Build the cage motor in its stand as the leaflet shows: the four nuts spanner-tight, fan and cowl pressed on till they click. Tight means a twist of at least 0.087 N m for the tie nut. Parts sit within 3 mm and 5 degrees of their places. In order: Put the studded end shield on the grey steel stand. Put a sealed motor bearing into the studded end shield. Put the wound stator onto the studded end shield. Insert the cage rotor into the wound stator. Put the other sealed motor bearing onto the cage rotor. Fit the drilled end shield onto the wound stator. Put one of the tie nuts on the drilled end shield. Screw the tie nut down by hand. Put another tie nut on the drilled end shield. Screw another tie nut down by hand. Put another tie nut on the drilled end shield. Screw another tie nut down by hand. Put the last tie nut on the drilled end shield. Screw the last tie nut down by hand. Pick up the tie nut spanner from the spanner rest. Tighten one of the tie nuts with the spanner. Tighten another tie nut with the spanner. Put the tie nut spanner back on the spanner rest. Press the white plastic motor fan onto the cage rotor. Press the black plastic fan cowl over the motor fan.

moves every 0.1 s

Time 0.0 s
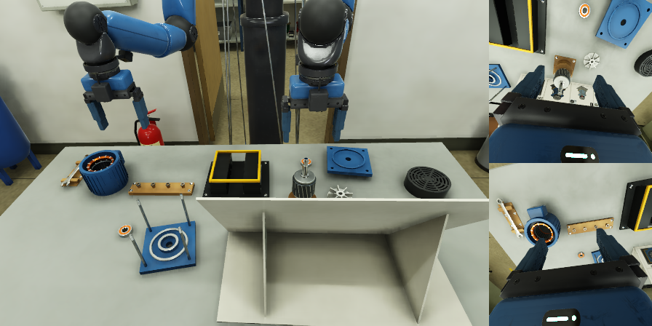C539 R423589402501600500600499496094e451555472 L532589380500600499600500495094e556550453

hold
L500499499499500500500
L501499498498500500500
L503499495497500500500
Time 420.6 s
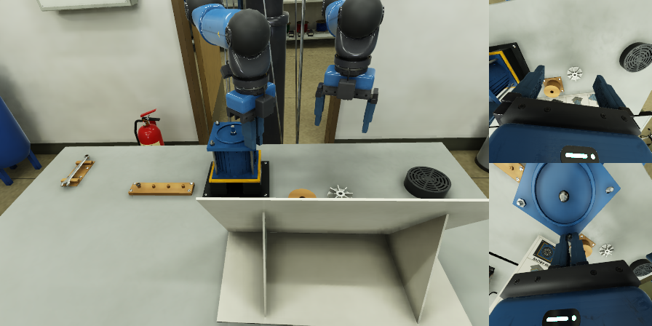C539 R501593382501600501574499567010e473538457 L552592395499600499592500462094e565545473

R499500498499523500500
R498501498500523500500
R498501499500524500500
R498500499500524500500
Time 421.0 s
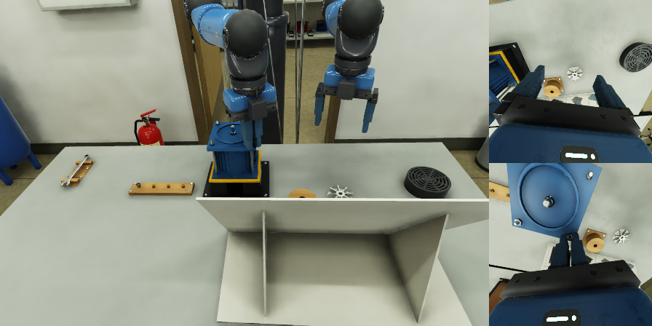C539 R500593382501600500593499536010e473538457 L552592395499600499592500462094e565545473

R498500499500524500500
R498500499500524500500
R498500500500524500500
R498500500500524500500
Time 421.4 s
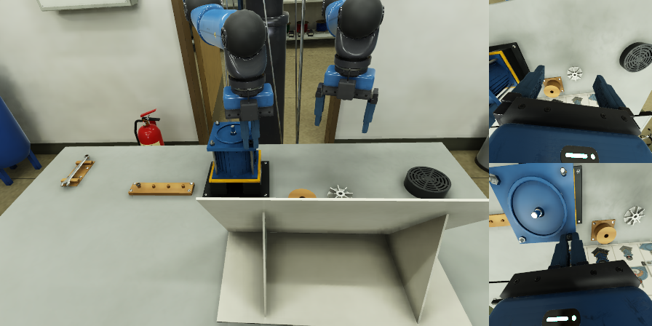C539 R500593382501600500600499504010e473538457 L552592395499600499592500462094e565545473

R498500500500523500500
R499500500500523500500
R499500500500524501500
R499500500500524500500
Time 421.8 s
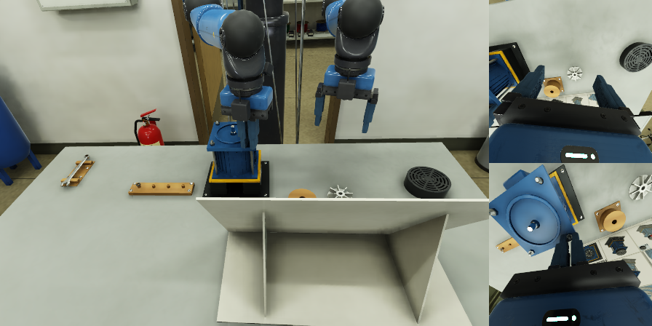C539 R499593382501600500595499468010e472538457 L552592395499600499592500462094e565545473

R499500501499524500500
R499500501499524500500
R499500501500523500500
R500500501500523500500
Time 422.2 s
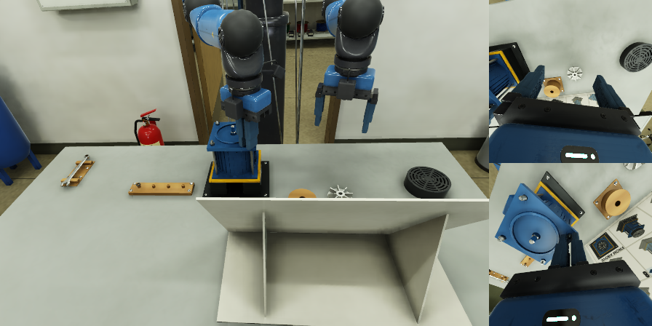C539 R498593382500600499574499433010e472538458 L552592395499600499592500462094e565545473

R500500501500519500500
R500500501500513500500
R500500500500507500500
hold
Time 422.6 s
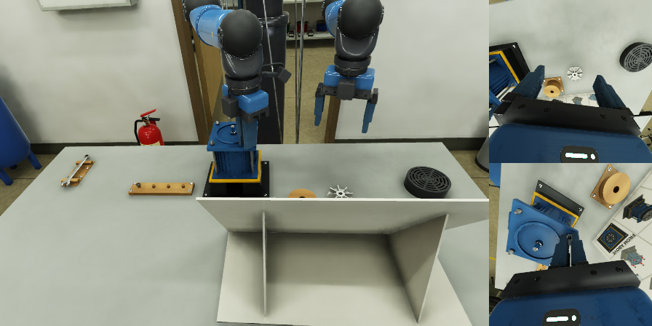C539 R498593383500600499558499418010e472539458 L552592395499600499592500462094e565545473

hold
R500500500500500500514
R500500500500500500505
hold
hold
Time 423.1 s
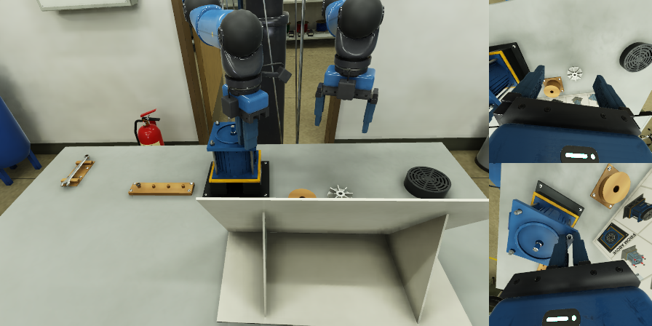C539 R498593382500600499558499418021e472538458 L552592395499600499592500462094e565545473

R500500502501500500497
R500498503
R500495501
R500495501500498500500
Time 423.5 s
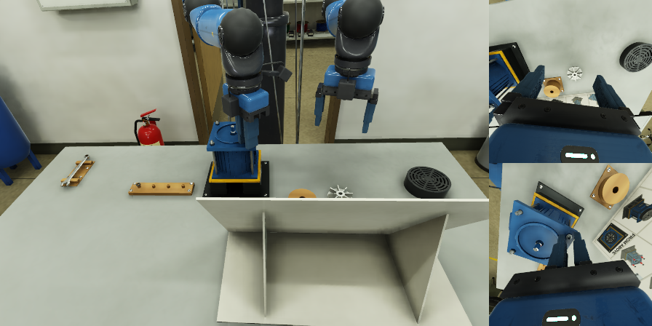C539 R498593383500600500557500418017e472538458 L552592395499600499592500462094e565545473

R500496500500495500497
R500498500500492500500
R500499500500488500500
R500499499500482500500
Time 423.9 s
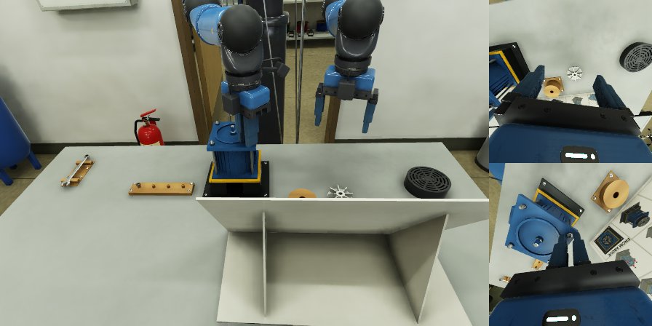C539 R498591383500600500567500426015e472539458 L552592395499600499592500462094e565545473

R501499498500478500500
R501499499500476500500
R502500500500475500500
R502500499500475500500
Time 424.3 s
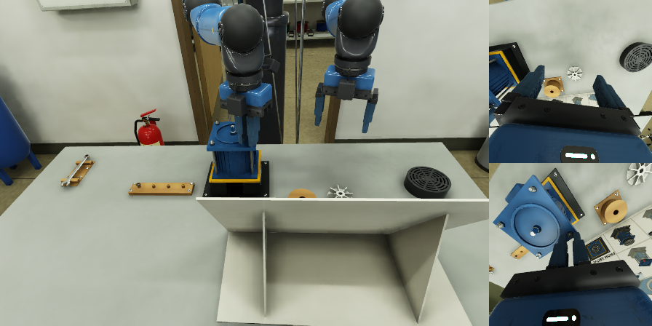C539 R499591382500600500589500455015e472538457 L552592395499600499592500462094e565545473

R501500499500475500500
R501499500500475500500
R501500501500475500500
R502500500500475500500
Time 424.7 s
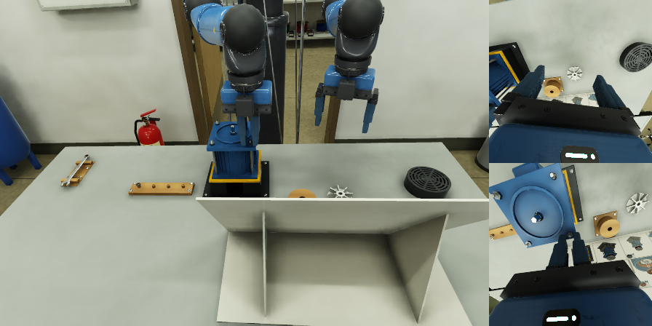C539 R499591382501600500600499492015e472538457 L552592395499600499592500462094e565545473

R502500500500475500500
R502499500500475500500
R501500501500476500500
R501500501500476500500
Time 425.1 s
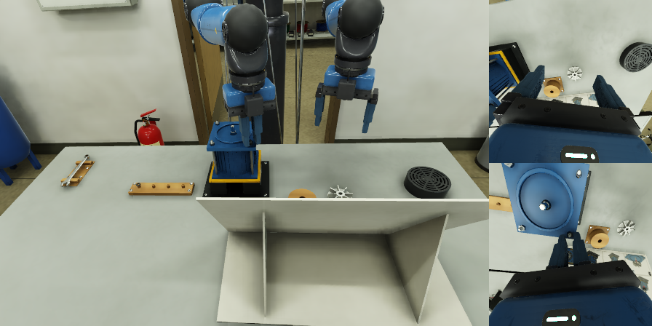C539 R500591382500600500595499530015e473538457 L552592395499600499592500462094e565545473

R502500501500475500500
R502500501500475500500
R502500501500475500500
R501500502500475500500
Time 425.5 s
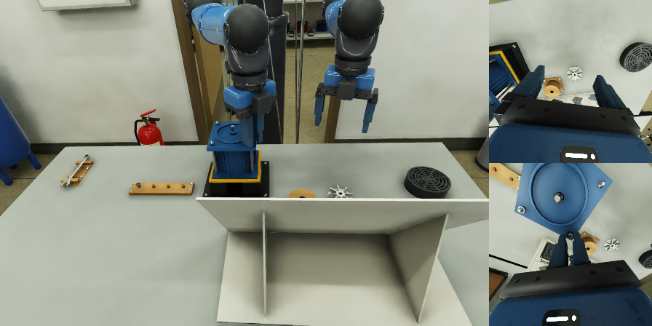C539 R501591382500600500577499564015e473538457 L552592395499600499592500462094e565545473

R501500502500475500500
R501500502500475500500
R501499502500475500500
R501499502500475500500
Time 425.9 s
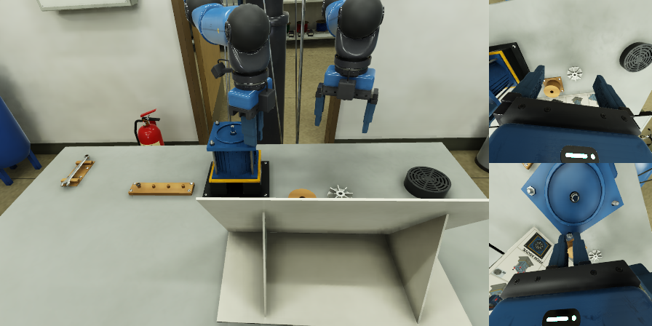C539 R501591383500600501547499588015e473538458 L552592395499600499592500462094e565545473

R501499501500475500500
R501500501500476500500
R501500501500476500500
R500499502500475500500
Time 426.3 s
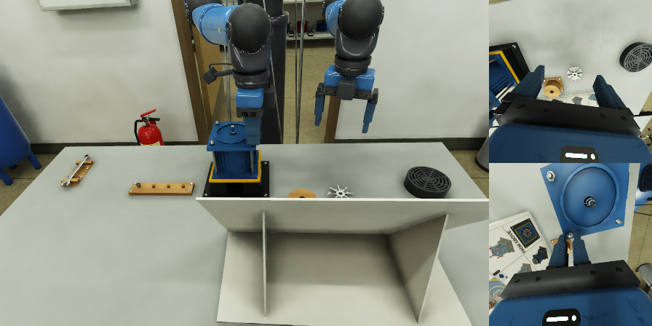C539 R501591384500600501511499599015e473538458 L552592395499600499592500462094e565545473

R500499502500475500500
R500500502500475500500
R500500502500475500500
R500500502500476500500
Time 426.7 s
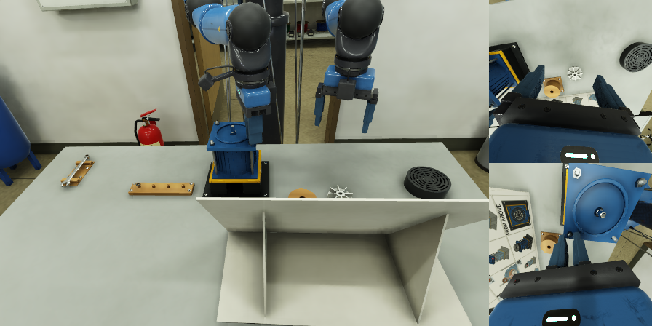C539 R501591385500600501472499596015e473539459 L552592395499600499592500462094e565545473

R500500502500476500500
R499500502500480500500
R499500501500486500500
R499501500500492500500
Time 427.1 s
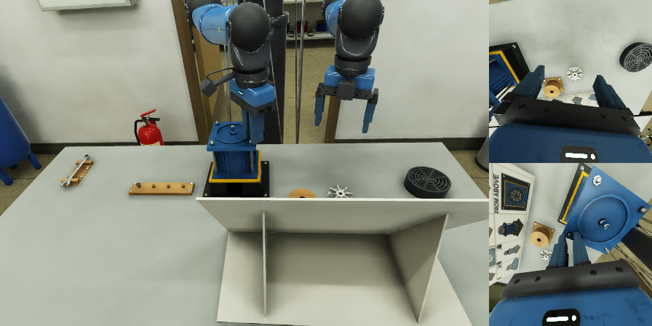C539 R501591385499600501445499583015e473539459 L552592395499600499592500462094e565545473

R499503500
R499504500500499500500
R500504500
hold
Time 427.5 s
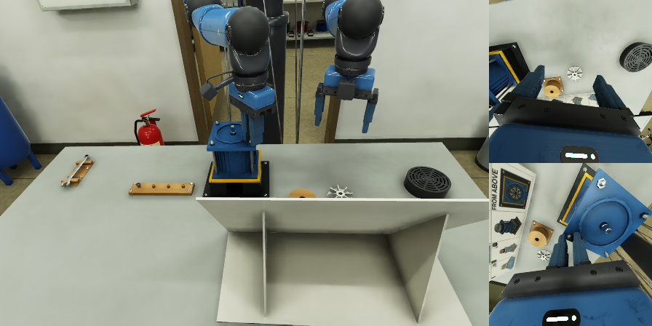C539 R501593385499600501442499582015e473539459 L552592395499600499592500462094e565545473

hold
R500500501
hold
hold
hold
R500500500500500500497
R500500500500500500496
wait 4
